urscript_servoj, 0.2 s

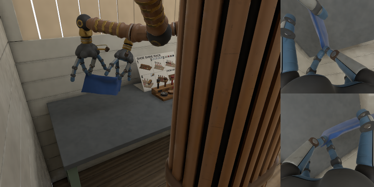R joints 31 55 -90 77 79 -70 21, 686 1 234, -12 42 -90, 93 37 5, 0, tips 0 -11 182, 115 0 177, 0 7 183, -116 0 177. L joints -59 51 87 100 -50 -95 -16, 672 189 294, 7 1 -100, -93 -37 -7, 1, tips 0 -5 177, 120 0 176, 0 -25 176, -116 0 177. Torso joints 642. Base. Camera -368 453 640, 78 -46 -42, -51 -86 -1
servoj([0.5457, 0.9682, -1.5710, 1.3509, 1.3760, -1.2160, 0.3598]) # right
rq_move(255) # right
set_thumb([0.000, -0.011, 0.182]) # right
set_index([0.115, 0.000, 0.177]) # right
set_middle([0.000, 0.007, 0.183]) # right
set_ring([-0.116, 0.000, 0.177]) # right
servoj([-1.0232, 0.8945, 1.5161, 1.7471, -0.8674, -1.6533, -0.2722]) # left
rq_move(254) # left
set_thumb([0.000, -0.005, 0.177]) # left
set_index([0.120, 0.000, 0.176]) # left
set_middle([0.000, -0.025, 0.176]) # left
set_ring([-0.116, 0.000, 0.177]) # left
set_torso([0.642])
set_base([0.000, 0.000, 0.0000])

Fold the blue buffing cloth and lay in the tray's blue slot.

servoj([0.5370, 0.9937, -1.5949, 1.3878, 1.3323, -1.2368, 0.4081]) # right
set_thumb([0.000, 0.006, 0.173]) # right
set_middle([0.000, -0.013, 0.172]) # right
servoj([-1.0367, 0.8867, 1.5361, 1.7508, -0.8581, -1.6419, -0.2734]) # left
rq_move(255) # left
set_thumb([0.000, -0.008, 0.174]) # left
set_middle([0.000, -0.017, 0.173]) # left
set_ring([-0.117, 0.000, 0.177]) # left
